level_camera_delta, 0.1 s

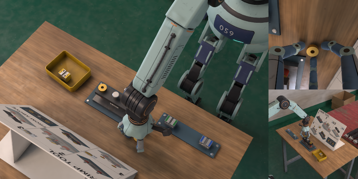R 19 1176 496, 0 100 -1, -78 0 -63, 42, tips 0 -29 146, 25 14 146, -25 15 146. Base. Camera 1191, 1 87 50, 100 -1 0

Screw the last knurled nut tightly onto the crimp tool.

R500499501500500500496t500504500i496498500m503498500
